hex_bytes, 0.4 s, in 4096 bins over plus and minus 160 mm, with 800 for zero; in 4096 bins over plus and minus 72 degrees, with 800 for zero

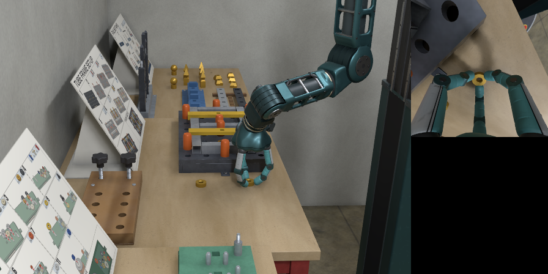R 121 624 1258, 0 100 0, 39 0 -92, 23, tips 0 -20 152, 16 9 152, -17 10 152. Base. Camera 599, 0 37 93, 100 -1 0

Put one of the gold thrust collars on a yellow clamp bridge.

7FD7F56DD800800800F2E80080080080080080080E7F97FC800800800
